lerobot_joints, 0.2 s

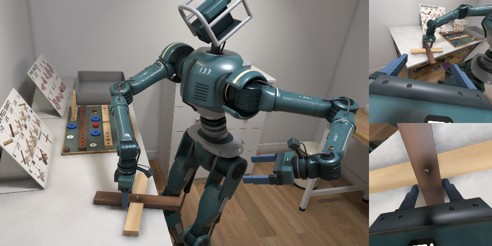R joints 71 -3 -102 66 -103 73 -71, 439 76 28, 0 0 -100, 58 81 -1, 64. L joints 89 136 -100 113 -24 77 -96, 209 426 302, 49 -79 -37, -85 -53 0, 110. Torso joints 461. Base. Camera 838 882 796, -55 -71 -44, -81 58 10
{"right_j1.pos": 70.9, "right_j2.pos": -3.5, "right_j3.pos": -102.4, "right_j4.pos": 65.6, "right_j5.pos": -103.3, "right_j6.pos": 72.6, "right_j7.pos": -71.1, "right_grip.pos": 58, "left_j1.pos": 89.0, "left_j2.pos": 135.7, "left_j3.pos": -100.4, "left_j4.pos": 113.1, "left_j5.pos": -24.2, "left_j6.pos": 77.2, "left_j7.pos": -96.4, "left_grip.pos": 100, "t1.pos": 461.3, "forward.pos": 0.0, "left.pos": 0.0, "turn_left.pos": 0.0}

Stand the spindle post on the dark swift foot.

{"right_j1.pos": 74.4, "right_j2.pos": 3.0, "right_j3.pos": -101.4, "right_j4.pos": 77.1, "right_j5.pos": -102.7, "right_j6.pos": 75.2, "right_j7.pos": -65.0, "right_grip.pos": 58, "left_j1.pos": 88.9, "left_j2.pos": 135.7, "left_j3.pos": -100.4, "left_j4.pos": 113.3, "left_j5.pos": -24.2, "left_j6.pos": 77.2, "left_j7.pos": -96.4, "left_grip.pos": 100, "t1.pos": 461.3, "forward.pos": -0.2, "left.pos": -0.1, "turn_left.pos": 0.0}
